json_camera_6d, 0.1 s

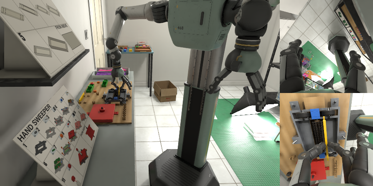R -149 -41 1320, 6 91 41, 100 -7 1, 1, tips 0 -10 144, 23 85 142, 0 9 146, -23 78 145. L 295 11 570, 0 91 41, -72 -29 63, 126, tips 0 76 145, 23 -74 147, 0 -74 147, -23 -74 147. Base. Camera 1400, 0 -91 -41
{"right": {"position": [-0.149, -0.041, 1.320], "rotation": [-0.038, -0.412, 0.910, 0.998, -0.066, 0.012], "gripper": 0.001, "thumb": [0.000, -0.010, 0.144], "index": [0.023, 0.085, 0.142], "middle": [0.000, 0.009, 0.146], "ring": [-0.023, 0.078, 0.145]}, "left": {"position": [0.295, 0.011, 0.570], "rotation": [-0.692, 0.295, -0.659, -0.722, -0.287, 0.629], "gripper": 0.126, "thumb": [0.000, 0.076, 0.145], "index": [0.023, -0.074, 0.147], "middle": [0.000, -0.074, 0.147], "ring": [-0.023, -0.074, 0.147]}, "base": [0.000, 0.000, 0.000]}

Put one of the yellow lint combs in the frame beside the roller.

{"right": {"position": [-0.150, -0.029, 1.325], "rotation": [-0.038, -0.410, 0.912, 0.998, -0.068, 0.011], "gripper": 0.000, "thumb": [0.000, -0.004, 0.142], "index": [0.023, 0.082, 0.144], "middle": [0.000, -0.001, 0.142], "ring": [-0.023, 0.077, 0.146]}, "left": {"position": [0.295, 0.011, 0.570], "rotation": [-0.692, 0.295, -0.659, -0.722, -0.287, 0.629], "gripper": 0.126, "thumb": [0.000, 0.076, 0.145], "index": [0.023, -0.074, 0.147], "middle": [0.000, -0.074, 0.147], "ring": [-0.023, -0.074, 0.147]}, "base": [0.000, 0.000, 0.000]}
